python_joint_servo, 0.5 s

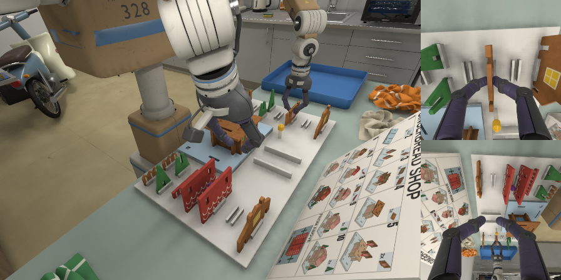R joints 92 26 -90 70 -78 15 -44, 474 -175 262, -1 34 -94, -100 0 1, 18, tips 0 -18 146, 0 17 146. L joints 79 35 -115 77 -58 -2 -47, 409 328 64, 0 0 -100, 100 0 0, 1, tips 0 9 145, 0 -9 146. Torso joints 625. Base. Camera 654 -454 528, -52 60 -61, 78 62 -7
right.servo_j([1.607, 0.454, -1.565, 1.222, -1.355, 0.267, -0.767])
right.gripper.move(0.018)
right.move_thumb(0.000, -0.018, 0.146)
right.move_index(0.000, 0.017, 0.146)
left.servo_j([1.382, 0.617, -2.000, 1.346, -1.004, -0.042, -0.820])
left.gripper.move(0.001)
left.move_thumb(0.000, 0.009, 0.145)
left.move_index(0.000, -0.009, 0.146)
torso.move(0.625)
base.move(0.000, 0.000, 0.000)

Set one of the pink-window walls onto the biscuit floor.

right.gripper.move(0.019)
right.move_thumb(0.000, -0.017, 0.146)
right.move_index(0.000, 0.018, 0.146)
left.servo_j([1.536, 0.680, -1.989, 1.514, -1.122, -0.009, -0.733])
left.gripper.move(0.000)
left.move_thumb(0.000, -0.012, 0.133)
left.move_index(0.000, 0.023, 0.126)
